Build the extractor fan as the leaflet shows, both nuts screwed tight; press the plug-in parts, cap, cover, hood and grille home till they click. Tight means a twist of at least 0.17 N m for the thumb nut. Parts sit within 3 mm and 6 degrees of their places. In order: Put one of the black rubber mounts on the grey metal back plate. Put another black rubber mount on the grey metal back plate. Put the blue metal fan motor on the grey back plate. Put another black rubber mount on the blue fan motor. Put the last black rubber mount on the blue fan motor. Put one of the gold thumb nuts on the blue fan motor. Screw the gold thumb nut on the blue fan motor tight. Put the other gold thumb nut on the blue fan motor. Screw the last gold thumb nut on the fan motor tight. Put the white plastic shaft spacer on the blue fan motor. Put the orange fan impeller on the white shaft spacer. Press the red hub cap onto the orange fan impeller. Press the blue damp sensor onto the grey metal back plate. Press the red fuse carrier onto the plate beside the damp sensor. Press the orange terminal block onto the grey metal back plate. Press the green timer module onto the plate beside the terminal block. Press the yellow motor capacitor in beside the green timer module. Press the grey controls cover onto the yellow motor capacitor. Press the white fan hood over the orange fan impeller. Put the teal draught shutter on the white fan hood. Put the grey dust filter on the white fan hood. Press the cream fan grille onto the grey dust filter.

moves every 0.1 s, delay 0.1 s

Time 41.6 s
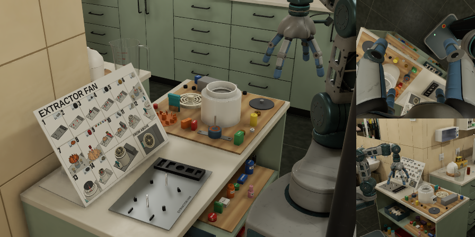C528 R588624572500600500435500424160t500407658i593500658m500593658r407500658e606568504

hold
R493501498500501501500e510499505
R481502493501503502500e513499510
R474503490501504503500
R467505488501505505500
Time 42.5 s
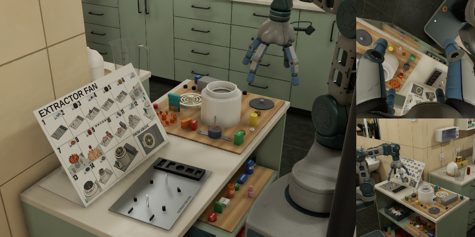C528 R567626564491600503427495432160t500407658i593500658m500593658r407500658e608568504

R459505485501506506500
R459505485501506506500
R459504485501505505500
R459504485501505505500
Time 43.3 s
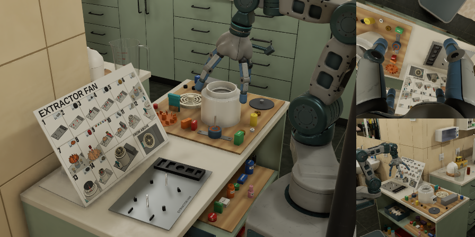C528 R531630552478597509417486446160t500407658i593500658m500593658r407500658e604570503

R459504485501506505500
R459503485501506505500
R459503485502506506500
R459504485502506506500
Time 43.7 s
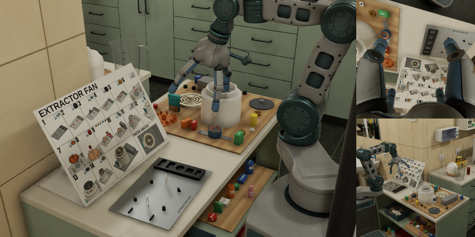C528 R513631545472595513413481454160t500407658i593500658m500593658r407500658e598570506

R460504485501506505500
R459504485501506505500
R458504484502505506500
R459503484502505505500e472495505
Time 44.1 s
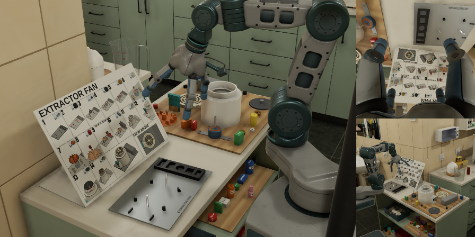C528 R495633539466592517411475462160t500407658i593500658m500593658r407500658e588569509

R460503484501506505500
R460504485501506506500
R459504485502506506500
R471503489502504504500
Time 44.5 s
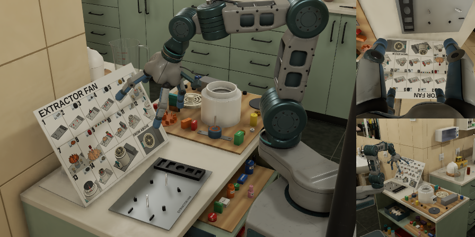C528 R477635532461589522410468470160t500407658i593500658m500593658r407500658e575568510

R488501495501502502500
hold
hold
R500501500
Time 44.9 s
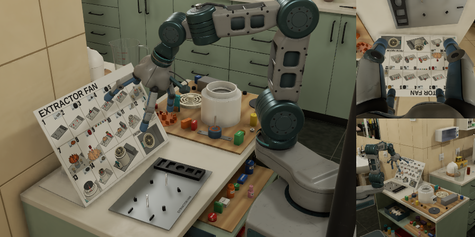C528 R472635530460588525410466472160t500407658i593500658m500593658r407500658e568567509

Rt500497499i503500499m500503499r497500499
Rt500489494i511500494m500511494r489500494
Rt500480488i521500488m500521488r479500488
Rt500477484i524500484m500524484r476500484
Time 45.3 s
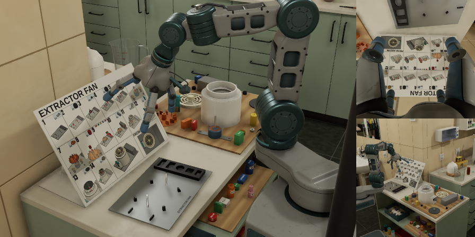C528 R472635530459588525410466472160t500399654i599500655m500599655r401500655e569567509

Rt500483488i519500487m500519487r481500487
Rt500491493
Ri504500496m500504496r496500496
hold
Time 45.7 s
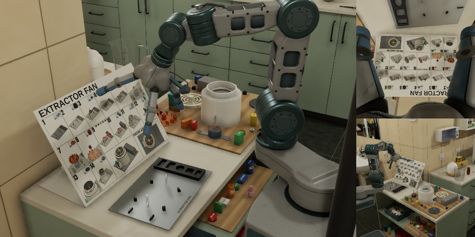C528 R472635530459588525410466472160t500379640i621500640m500621640r379500640e569567509

hold
R490505496502500503500
R477513491505501508500
R469519487507501511500
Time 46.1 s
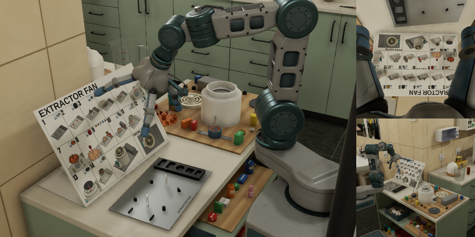C528 R469637529457586526411464471160t500378639i621500640m500620640r379500640e568567509

R468519486508501512500
R468519486508501512500
R467520486508501512500
R467520486508501513500
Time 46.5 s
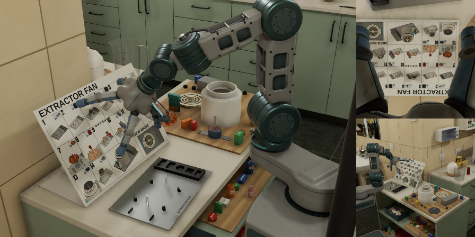C528 R455645524444574536418453468160t500378639i620500640m500620640r380500640e557567505

R467520486508501513500
R467519486508501512500
R467519487508501512500
R477513491505500509500
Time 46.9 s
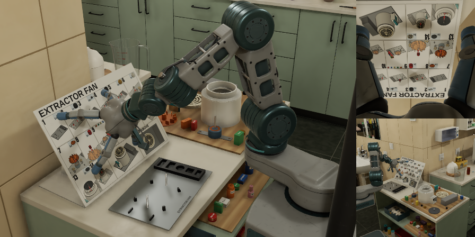C528 R440653519433559545426443464160t500378639i620500640m500620640r380500640e539570497

R491506496
hold
hold
R504493517501500501500
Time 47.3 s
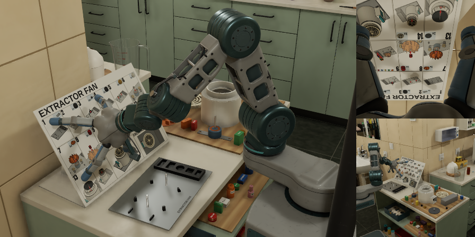C528 R436655517429554546429440462160t500378639i620500640m500620640r380500640e531573492

R510486536
R513483544
R512483542
R512483540500500500500
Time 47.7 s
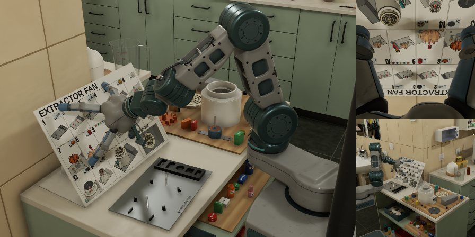C528 R440650531429553547430440462160t500378639i620500640m500620640r380500640e537571499

R512483539
R508489524
R503496508
hold
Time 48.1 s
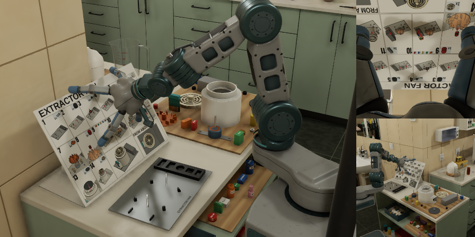C528 R444644544429553547430440462160t500378639i620500640m500620640r380500640e547569506

hold
R511503515
R522506528
R528507535
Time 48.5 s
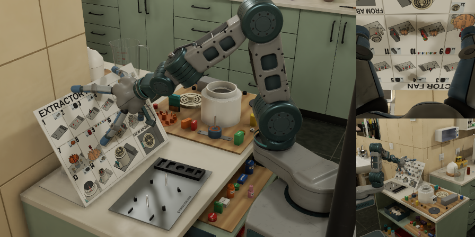C528 R447645547429553547430440462160t500378639i620500640m500620640r380500640e548569507

R528507534
R528507534
R529507535500501500500
R528507534
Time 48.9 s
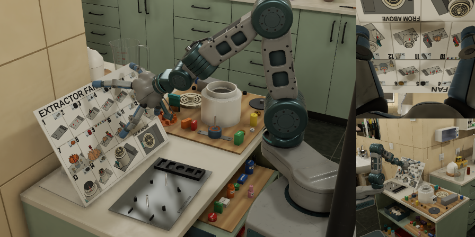C528 R459648563429552547430440462160t500378639i620500640m500620640r380500640e557569514

R525506531
R516503520
hold
R499500500
